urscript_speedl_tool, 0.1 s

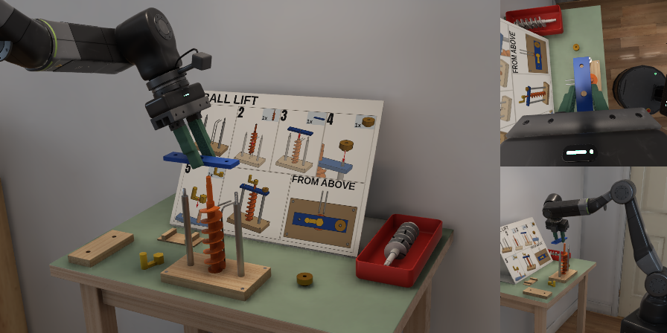R -98 314 1042, 36 91 -19, -48 1 -88, 29. Camera 531, -2 31 95, 100 5 0

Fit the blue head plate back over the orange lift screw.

speedl(in_tool([0.077, 0.066, 0.049, 0.00, 0.00, 0.00]), a=5)
rq_move(254)
